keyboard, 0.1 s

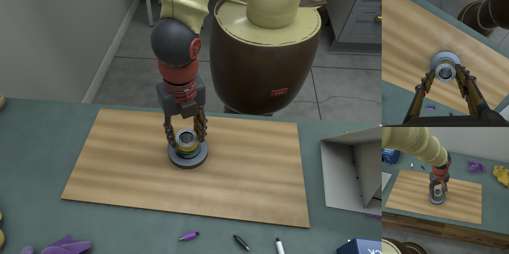R -38 548 385, 0 100 0, 93 0 38, 56. Camera 633, -4 80 60, 100 5 0

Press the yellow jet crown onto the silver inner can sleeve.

> f2 x10
